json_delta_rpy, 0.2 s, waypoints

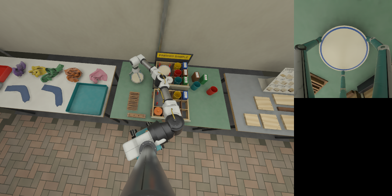R 715 -216 16, 0 0 -100, -39 -92 0, 151, tips 0 -80 200, 71 42 200, -72 42 200. Base. Camera 41 -24 1083, 33 -16 -93, -44 -90 0

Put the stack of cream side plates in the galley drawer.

{"arm": {"position": {"x": 0.5, "y": 0.8, "z": 15.1}, "grip": 0.78, "thumb": {"thumb_x": 0.0, "thumb_y": 30.0, "thumb_z": 2.3}, "index": {"index_x": -43.1, "index_y": -24.9, "index_z": 2.1}, "middle": {"middle_x": 43.9, "middle_y": -25.2, "middle_z": 2.0}}, "base": {"forward": 0.1, "left": 0.1, "turn_left": 0.0}}
